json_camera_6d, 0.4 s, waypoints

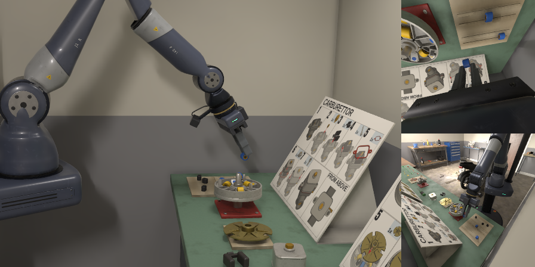R 122 45 1424, 46 84 30, -26 -19 95, 14. Camera 1276, 2 -98 -20
{"arm": {"position": [0.122, 0.045, 1.424], "rotation": [-0.848, 0.513, -0.132, -0.262, -0.190, 0.946], "gripper": 0.014}}

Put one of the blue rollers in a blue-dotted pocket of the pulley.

{"arm": {"position": [0.081, 0.066, 1.311], "rotation": [-0.766, 0.506, -0.397, -0.542, -0.178, 0.821], "gripper": 0.008}}
